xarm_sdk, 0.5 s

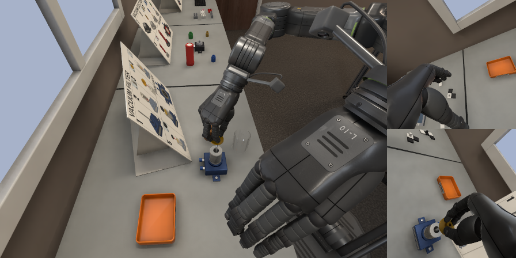R 509 -271 1011, 0 0 -100, 94 34 0, 7, tips 15 36 124, 24 56 125, 6 59 125, -10 42 56, -22 42 51. L 584 -14 1200, 0 0 -100, -100 0 0, 96, tips 15 12 123, 21 -106 124, 4 -106 125, -13 -107 122, -28 -104 102. Camera 716 47 1457, -26 -62 -74, -91 42 -3
right.set_servo_cartesian([508.6, -271.3, 1010.6, 179.9, -0.1, 109.9])
right.set_gripper_position(61)
right.move_thumb(15.0, 35.9, 124.2)
right.move_index(23.9, 56.4, 125.4)
right.move_middle(6.1, 59.1, 125.2)
right.move_ring(-10.5, 42.1, 56.2)
right.move_little(-22.1, 42.4, 50.9)
left.set_servo_cartesian([583.6, -14.5, 1199.8, -180.0, 0.1, -90.0])
left.set_gripper_position(850)
left.move_thumb(15.0, 12.0, 123.1)
left.move_index(21.1, -105.6, 124.2)
left.move_middle(4.0, -106.2, 125.3)
left.move_ring(-12.6, -106.9, 121.5)
left.move_little(-28.1, -104.4, 102.2)

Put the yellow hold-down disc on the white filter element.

right.set_servo_cartesian([509.2, -269.5, 1001.3, 179.8, -0.1, 109.9])
right.set_gripper_position(0)
right.move_thumb(16.4, 49.5, 119.8)
right.move_index(21.9, 49.7, 122.5)
right.move_middle(5.7, 51.4, 122.1)
right.move_ring(-10.7, 42.3, 56.1)
right.move_little(-21.8, 42.4, 50.7)
left.set_servo_cartesian([583.1, -15.4, 1200.4, -179.9, 0.1, -90.0])
